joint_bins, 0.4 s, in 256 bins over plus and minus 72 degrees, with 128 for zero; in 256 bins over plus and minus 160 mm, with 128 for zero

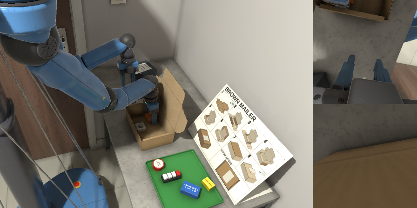R joints -36 27 51 -3 -73 35, 510 79 820, 10 1 -99, 3 -100 -1, 63. L joints 3 0 112 4 -112 -90, 425 221 951, 0 -7 -100, -100 -3 0, 40. Torso joints 788. Base. Camera 135 -760 1726, 32 68 -66, 93 -35 9

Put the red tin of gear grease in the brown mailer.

128 118 166 128 99 123 171 128 128 128 128 128 128 109 128 128 128 128
